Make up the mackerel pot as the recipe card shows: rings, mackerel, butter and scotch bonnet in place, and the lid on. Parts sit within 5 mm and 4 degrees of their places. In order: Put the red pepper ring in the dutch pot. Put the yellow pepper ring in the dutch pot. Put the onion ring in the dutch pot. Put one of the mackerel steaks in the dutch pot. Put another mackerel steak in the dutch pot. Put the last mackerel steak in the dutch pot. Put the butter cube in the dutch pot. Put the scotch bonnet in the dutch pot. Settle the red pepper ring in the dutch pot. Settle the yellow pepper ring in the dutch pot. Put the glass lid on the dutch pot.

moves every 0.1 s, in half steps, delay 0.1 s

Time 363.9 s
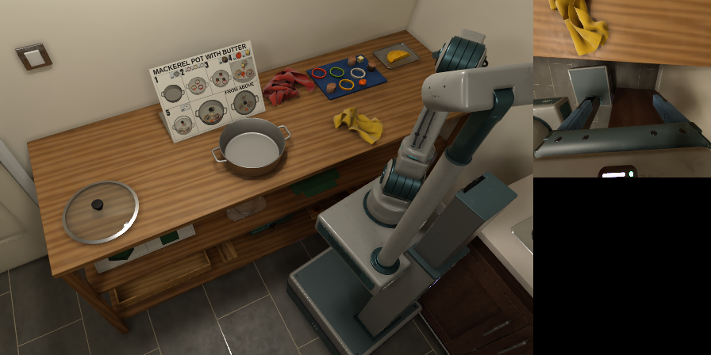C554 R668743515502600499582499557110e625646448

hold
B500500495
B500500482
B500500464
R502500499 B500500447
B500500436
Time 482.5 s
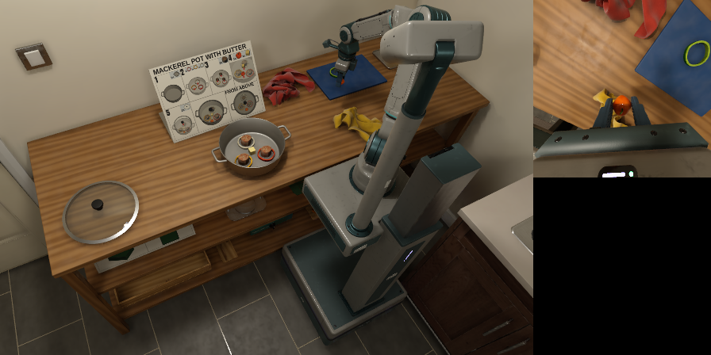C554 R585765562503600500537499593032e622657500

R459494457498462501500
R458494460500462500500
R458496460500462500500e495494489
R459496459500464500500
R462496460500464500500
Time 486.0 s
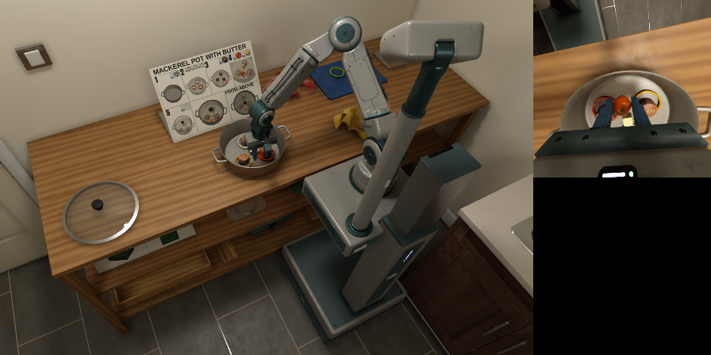C554 R505792483498600502406499465032e566678515

R501540497500500500500
R502520499
hold
hold
hold
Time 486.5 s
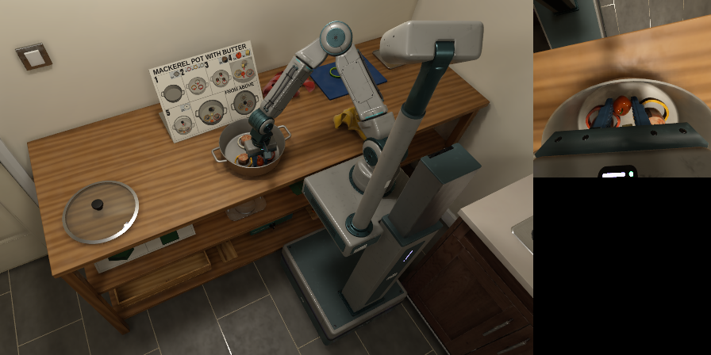C554 R505797483498600502406499465032e563680516

hold
R500502500
R500504500
R500504500
R500504500
R500504500
R500504500
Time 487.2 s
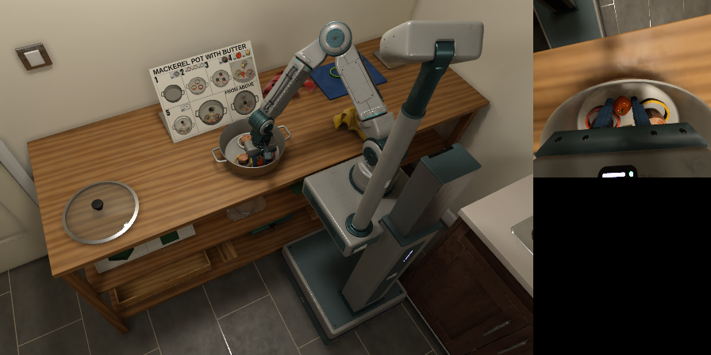C554 R505798483498600502406499465032e562681516

R500504500
R500504500
hold
R500502500
R500504500
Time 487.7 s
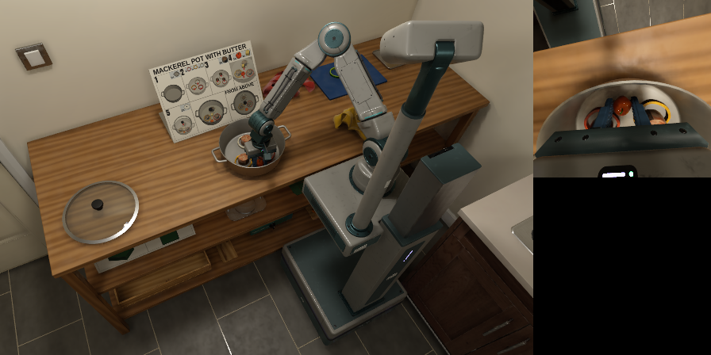C554 R505799483498600502406499465032e562681516

R500504500
R500504500
R500500500
hold
hold
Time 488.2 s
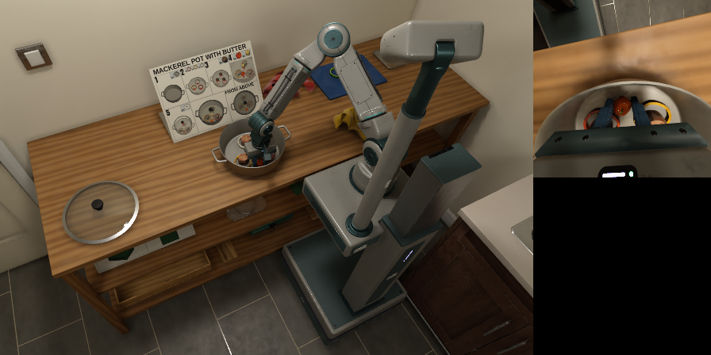C554 R505800483498600502406499465032e561682516

hold
hold
hold
R502498499
R503498497
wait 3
R501500502500500500506
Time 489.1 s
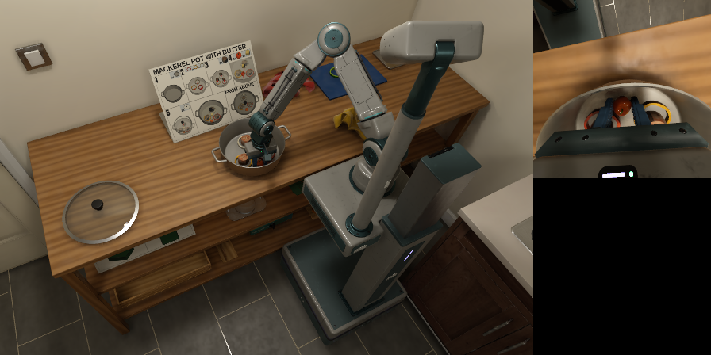C554 R506800482498600502406499465032e561681516

hold
R500500500
hold
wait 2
R501484502
R501468502
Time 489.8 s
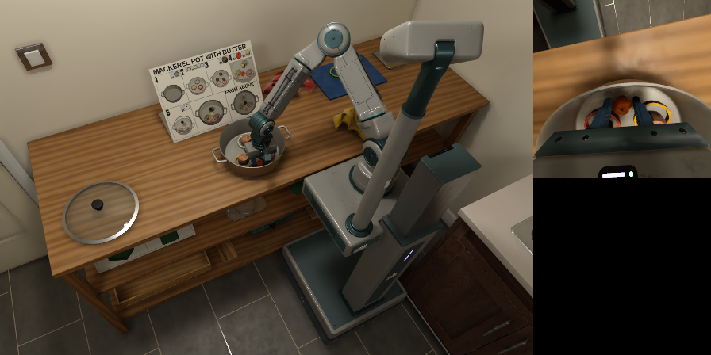C554 R506799482498600502406499465038e562681515

R503452501
R503448503500506500505
R503456503500518500500
R503470503500528500505
R502480504499532498500
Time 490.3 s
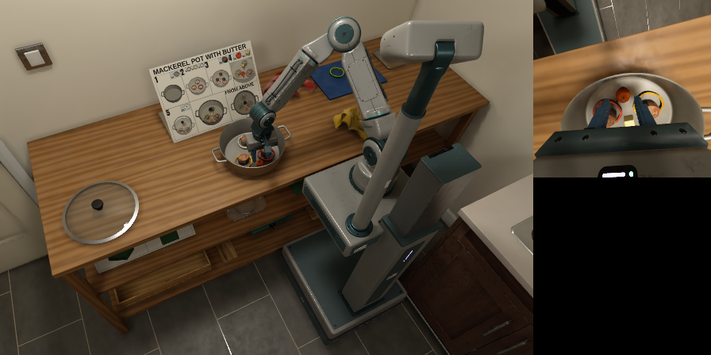C554 R506788483498600502404499473045e568673512

R502484508499534498503
R502486508500534500500
R502486508500534500504
R503488507500534500500
R503490512500534500504
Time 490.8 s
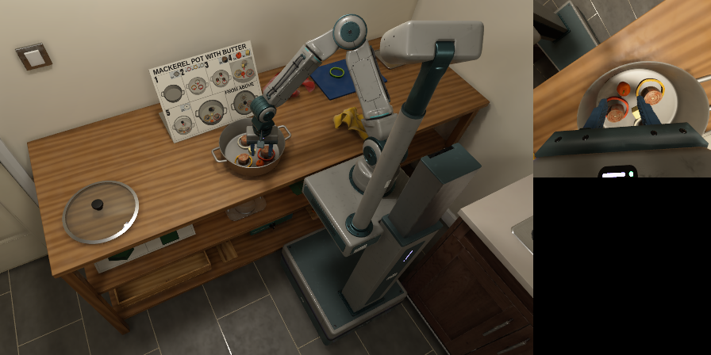C554 R507784485499600502400499501052e570670509

R505492511500534500500e508490494
R503494512500534500503
R503496512500534500500
R503496512500534500504
R505498511500534500500
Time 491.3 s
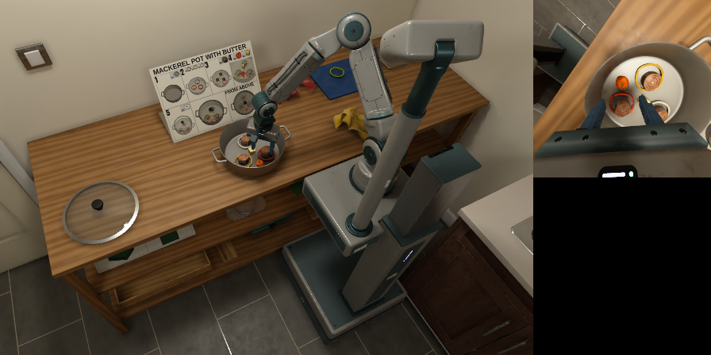C554 R508782488500600502407499536063e572666506

R505498511500534500503
R506500513500534500500
R506502513500534500504
R507504515500534500500
R506504513500534500504
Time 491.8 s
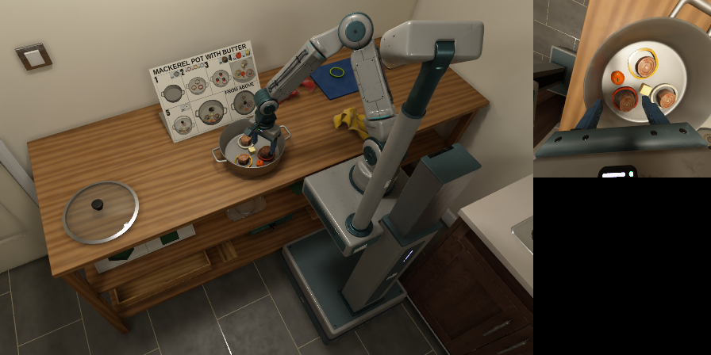C554 R509782491500600502423499564070e573664503

R506504513500534500500
R506506513500534500505
R506508513500534500500
R503510512500534500500
R503514512500534500500
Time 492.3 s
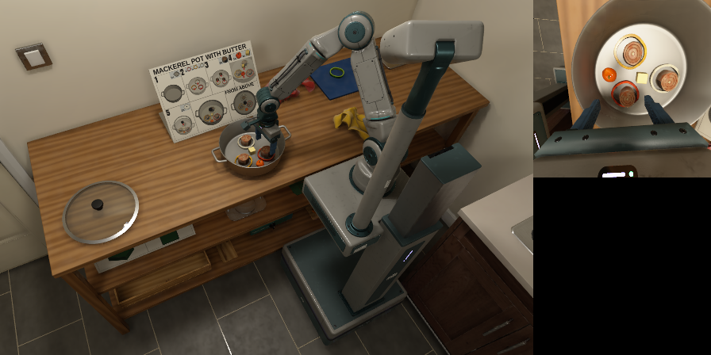C554 R511784494501600502444499583079e572663502

R503518512500530500500
R504530509500522500500
R503542507500512500500e478522514
R500542504500506500500
R499534503
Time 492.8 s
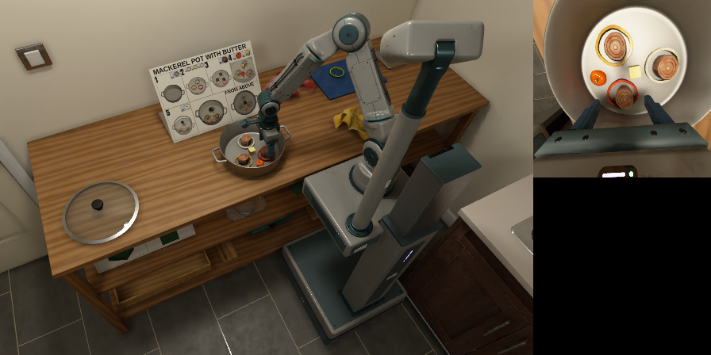C554 R512790497501600502465499594079e569665502

R500518500
hold
hold
hold
R500500500
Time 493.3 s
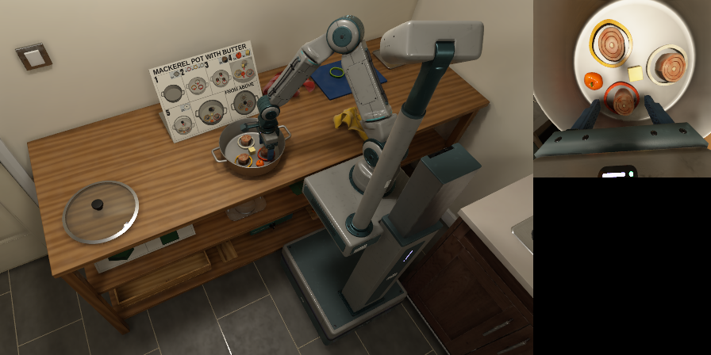C554 R512795497502600502466499594079e566668504

R500504500
R500508500
R500510500
R502508499
R502508499
R503510501
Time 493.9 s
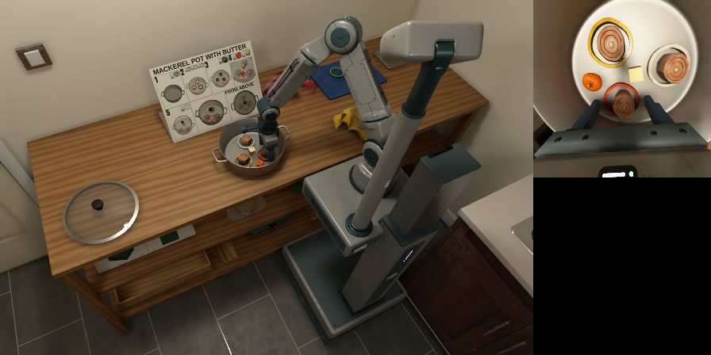C554 R512797497501600502466499594079e564669504

R501510502
R500510500
R500510500
R500508500
R500504500
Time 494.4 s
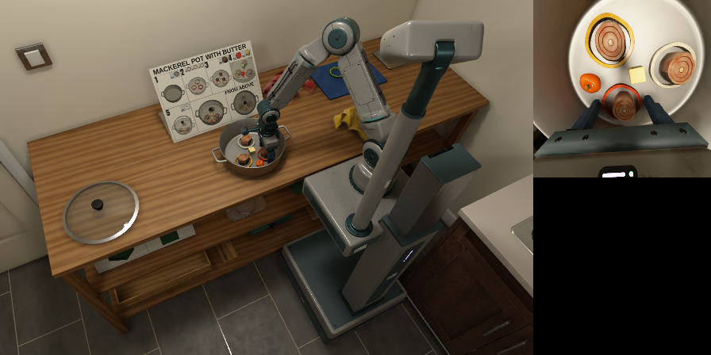C554 R512800497502600502466499594079e563670505

hold
hold
R500500500500500500497
R500500500500500500496
R500500500500500500509
R500500500500500500497
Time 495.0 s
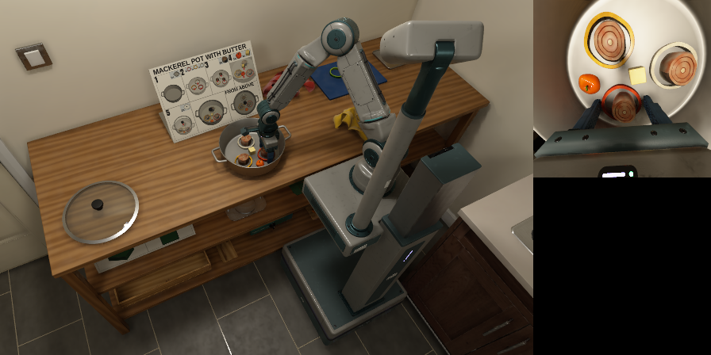C554 R512800497502600502466499594075e563670505

R500500500500500500497
R500500500500500500497
hold
hold
R502500499500500500497
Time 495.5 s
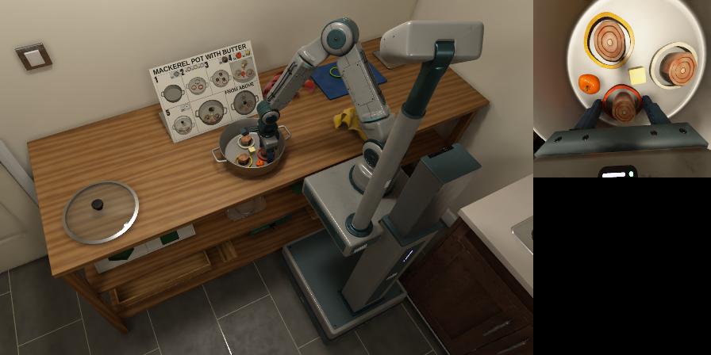C554 R512800497502600502466499594073e562671505

hold
R500500500500500500497
hold
hold
hold
R501500502500496500500
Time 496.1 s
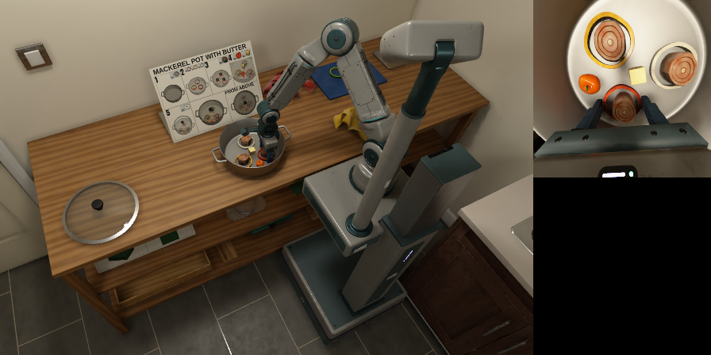C554 R512800497502600502466499594069e562670505

R502498504500492500500
R502498504500490500500
R502500504500492500500
R501500502500494500500
hold
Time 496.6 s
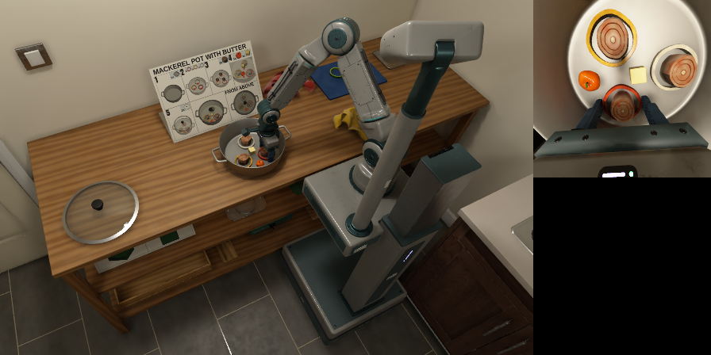C554 R512800498502600502459499591069e563671506

hold
hold
R500500500500500500509
hold
hold
hold
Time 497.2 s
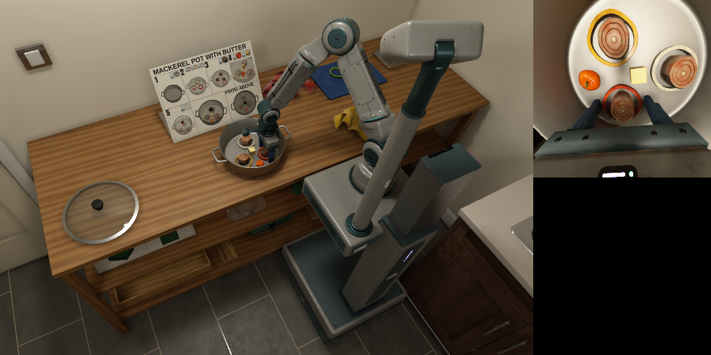C554 R512800498501600502459499591078e563671506

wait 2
R500486500
R498470501
R496454500
R489446496
R474446487
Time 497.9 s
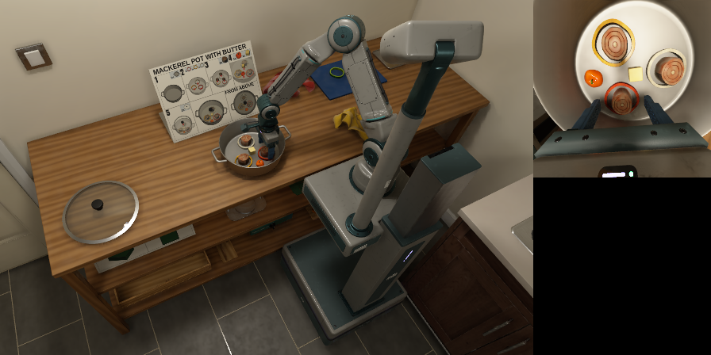C554 R511791498501600502459499591078e568666504

R456452476
R442470469500496500500
R435486468500494500500
R437504467500494500500e453530502
R442520469500494500500
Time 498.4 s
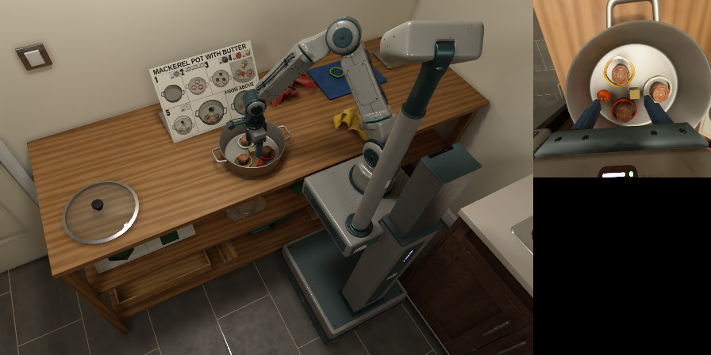C554 R496785490502600502456499590078e561669501

R459538477
R474548487
R489542494
R497530499
R502516499
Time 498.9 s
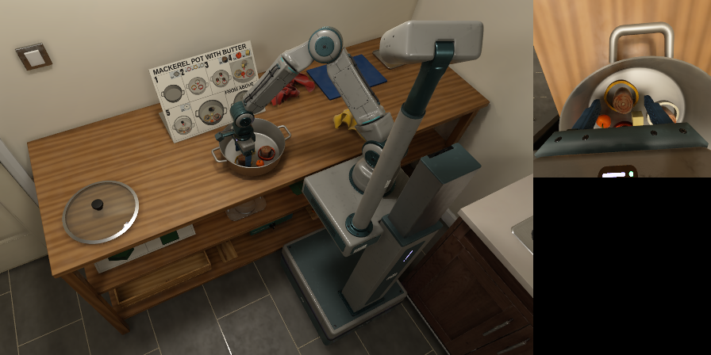C554 R490795487502600502454499589078e552676502

hold
R500500500
hold
R500500500
R500504500
R500510500
R499512498
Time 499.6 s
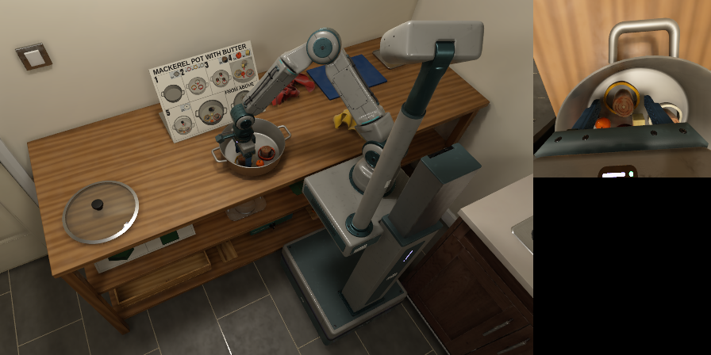C554 R490796487501600502455499589078e551677502

R499510498
R500510500
R500510500
R500512500
R500510500
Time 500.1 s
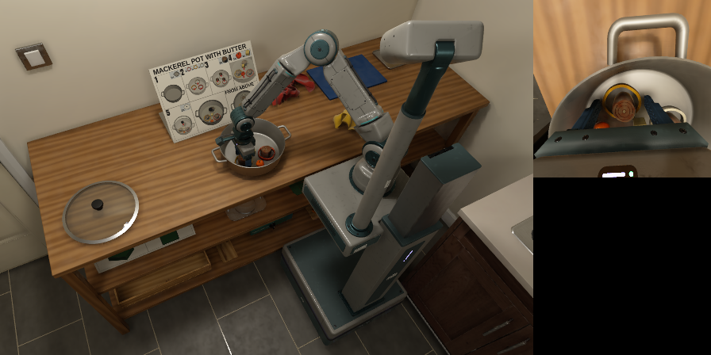C554 R490800487501600502454499589078e549679502

R500506500
hold
hold
R500500500500500500497
R500500500500500500496
hold
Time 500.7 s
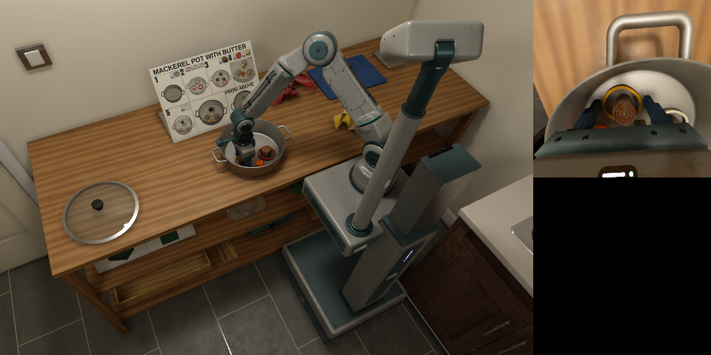C554 R489800487501600502455499589074e549679502

R502500499500500500497
hold
R500500500500500500497
hold
hold
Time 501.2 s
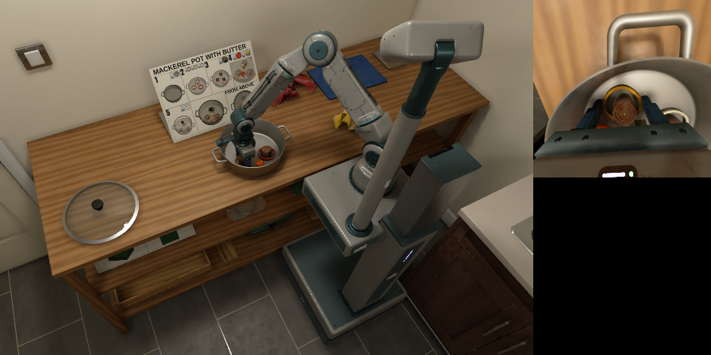C554 R489800487501600502455499589069e549679502

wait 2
R502498504500502500500
hold
R504498505500502500500
R504500505500502500500
R502500504500502500500
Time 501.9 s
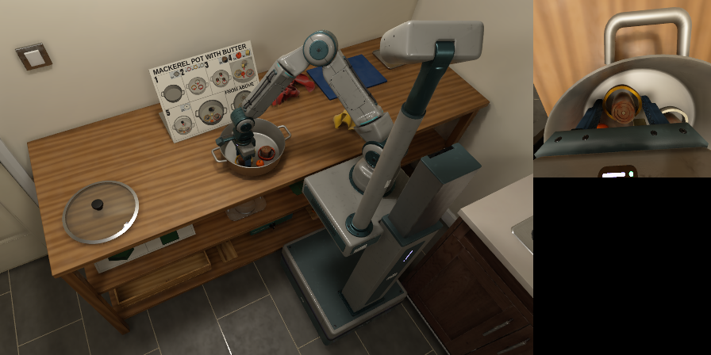C554 R490800487501600502456499590069e549679502

hold
hold
hold
R500500500500500500509
hold
hold
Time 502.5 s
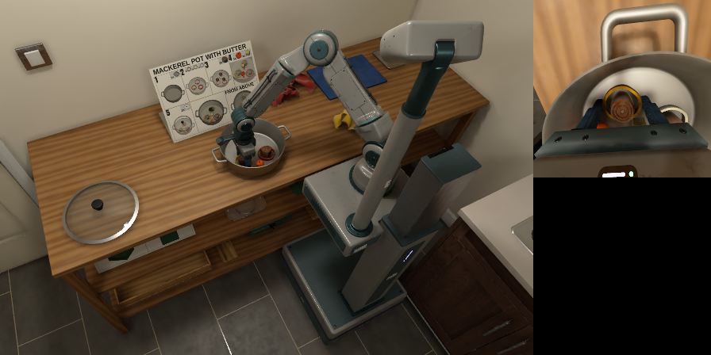C554 R490800488502600502456499590078e549679502

hold
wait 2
R500486500
R500472500
R500458500
R501448502
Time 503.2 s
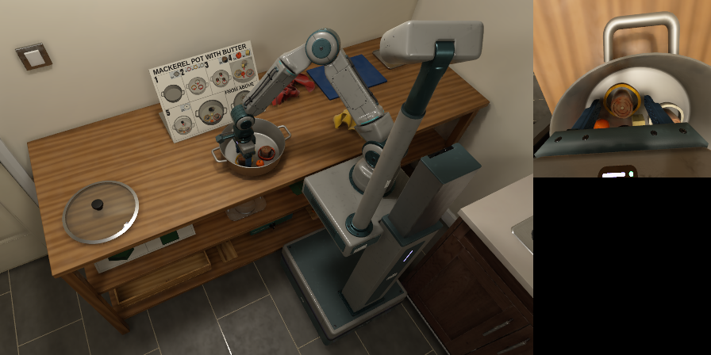C554 R490795488501600502456499590078e552676502

R501436502
R501426502500500500497
R500422500500500500496
R500422500e536470492
R500432500499500498497
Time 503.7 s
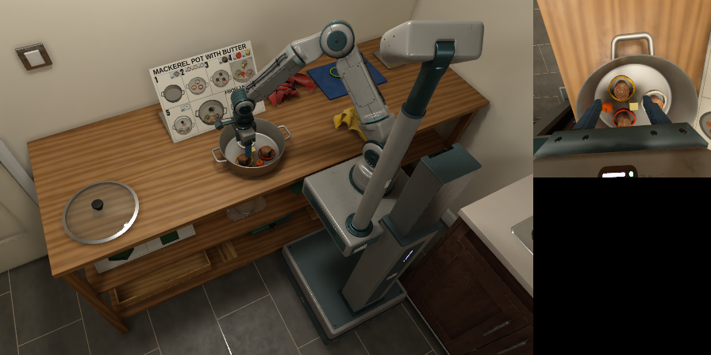C554 R490778488501600502456499590074e559669499

R500444500
R500456500500500500497
R499468498
R502484499500500500497
hold
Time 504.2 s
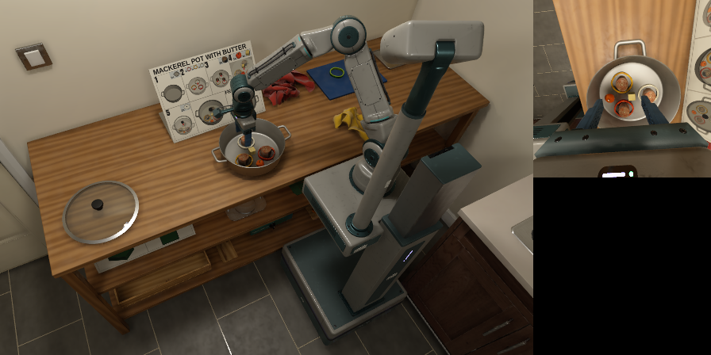C554 R490765488501600502456499590065e565663497

R500500500500500500497
hold
R500500500500500500497 B500500499
B497500492
B491500479
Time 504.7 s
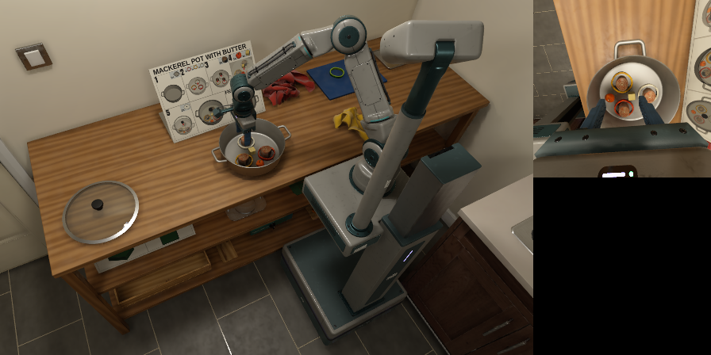C554 R490765488502600502457499590059e566663497

R503498501 B484501464
R503498501 B478501453
R503500501500502500500 B473501445
B470501439
B469501433
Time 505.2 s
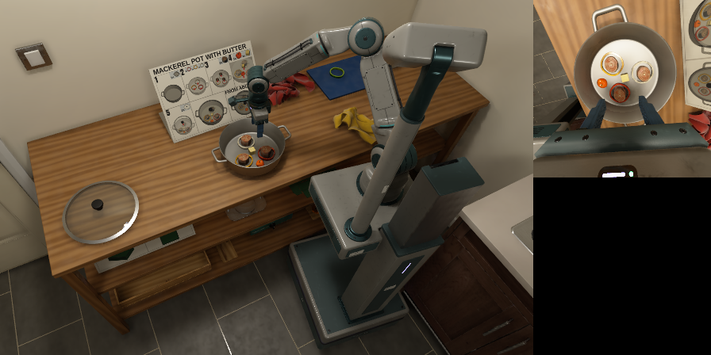C554 R507765500502600502476499597059e583663493

B469502430
R501500502 B470501432
B473501439
B477501448
R498500501 B482501458
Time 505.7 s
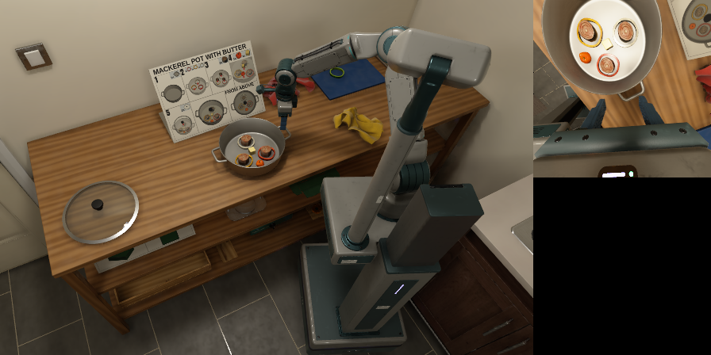C554 R530765509502600501501499600059e602663484

B488500472
R497500499 B495500487
R497500499500498500500 B495500496
B487500499
B474500499
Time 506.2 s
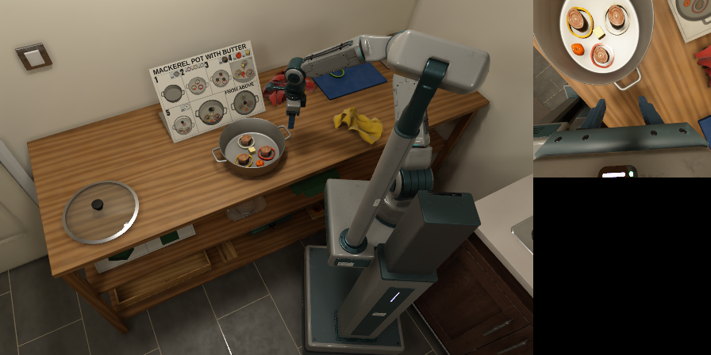C554 R534765509502600501505499600059e605663481

B462500501
B452500503
B444499504
B438499504
B434499502
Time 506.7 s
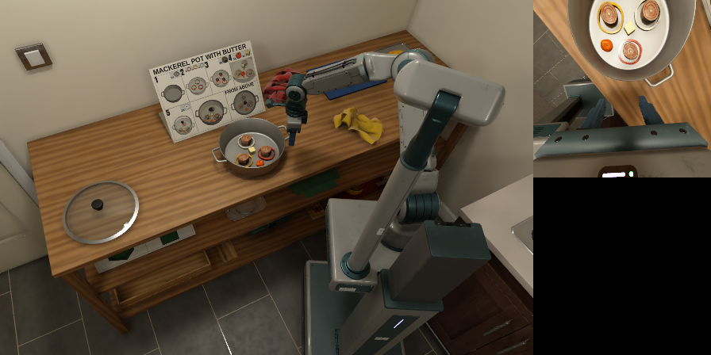C554 R534765486502600501505499600059e604663460

B433499500
B435499500
R500500500 B439499500
B445499499
B453499499
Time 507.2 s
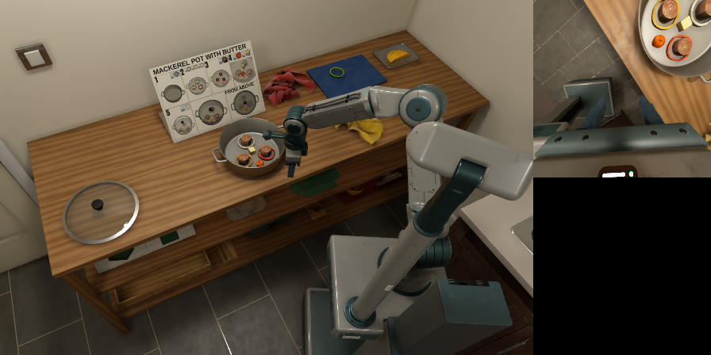C554 R532765451502600501505499600059e602663425

B463500498
B474500498
B486500499
B496500502
B501500506
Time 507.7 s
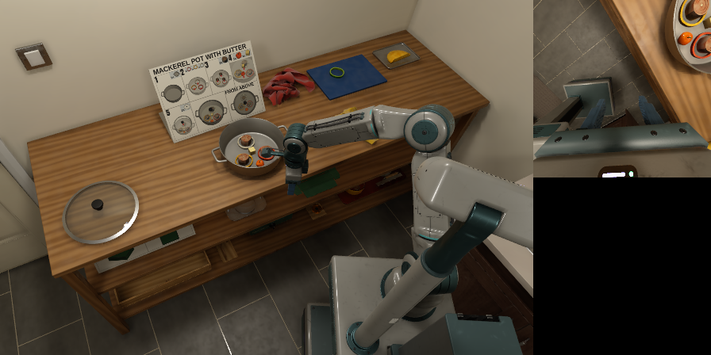C554 R531765436502600501505499600059e602663407

B503500514
B503500523
R499500498 B504500531
R499500498 B505500538
R499500498 B507500545
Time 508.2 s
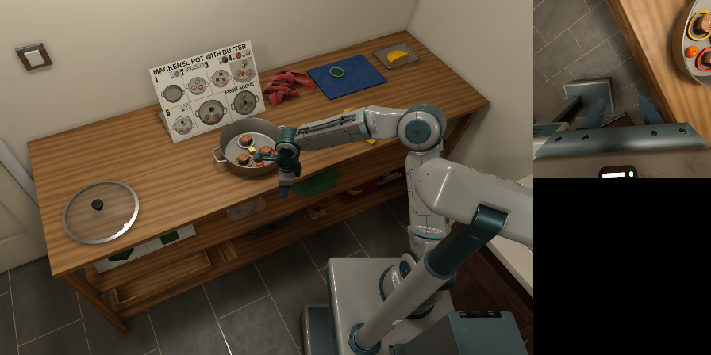C554 R522765430502600501496499600059e595663408

B507500551
B508500557
R499500498 B509500563
B510500569
B510500573
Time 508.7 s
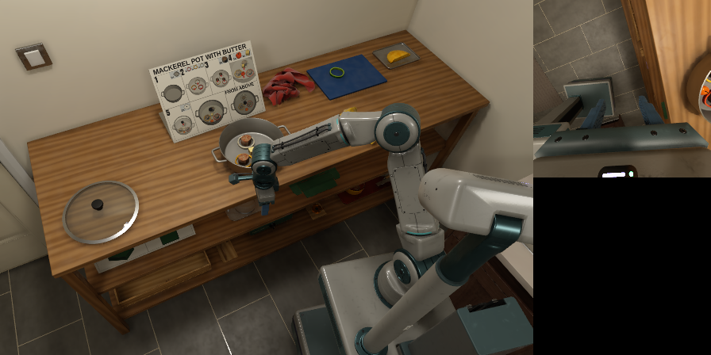C554 R503765412502600502474499597059e579663406

B510500577
B511501581
B512501584
B512501585
B512501586
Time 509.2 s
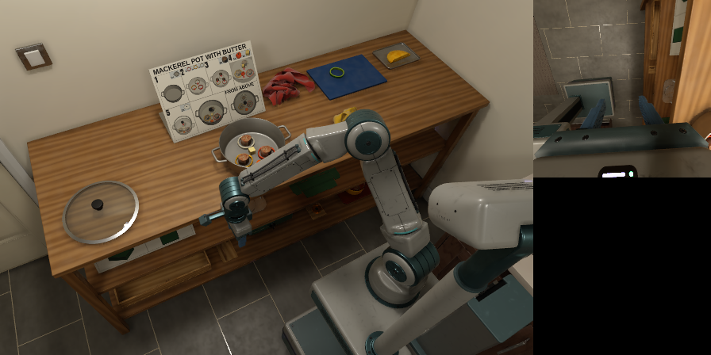C554 R487765385502600502450499587059e563663401

B512501587
B512501586
B512501585
B512501583
B511501580
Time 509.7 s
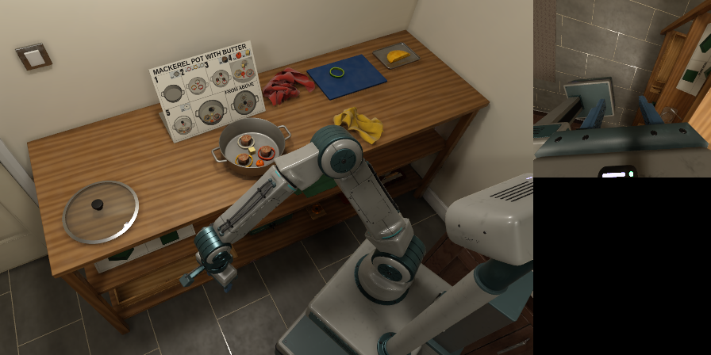C554 R476765346501600503424499564059e542663385

B510501577
B510501573
B510501568
B509501562
B508501556
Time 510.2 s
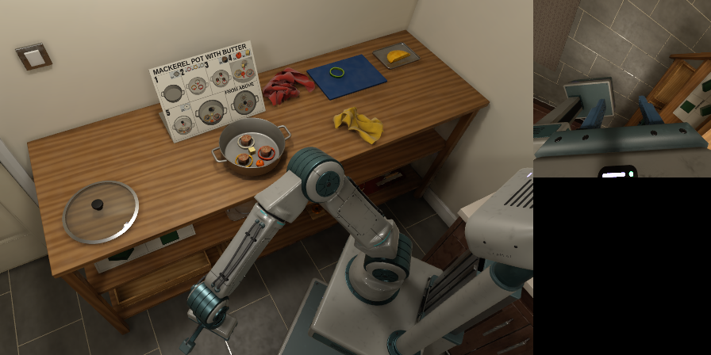C554 R478765315500600503409499542059e531663369

B507500550
B506500544
B505500537
B504500530
R499500503 B503500522
